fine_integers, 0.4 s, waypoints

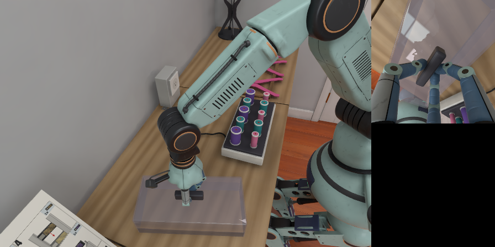R 371 325 118, 0 0 -100, 33 -94 0, 11, tips 0 -20 146, 6 8 142, -7 8 142. Base. Camera 193 627 716, 34 -64 -69, -92 -39 -9
37065,32504,11777,30941,5222,-21,1059,0,-2024,14573,572,759,14210,-667,763,14170,0,0,0

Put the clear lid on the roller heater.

36564,30223,19772,30748,6331,34,0,0,663,12979,-126,-1355,13117,-68,-1050,13277,-3,6,0
